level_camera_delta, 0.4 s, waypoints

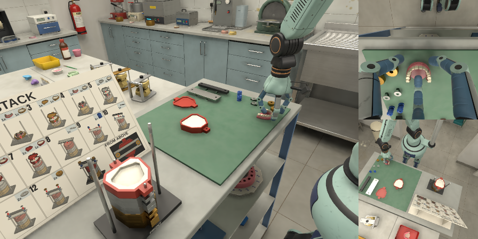R 326 441 717, 0 100 0, -95 0 -30, 50, tips 0 -39 147, 27 16 147, -25 14 146. Base. Camera 476, -3 53 84, 100 5 0

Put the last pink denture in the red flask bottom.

R500503500500500500481t500509499i491494498m508496499 B500500500
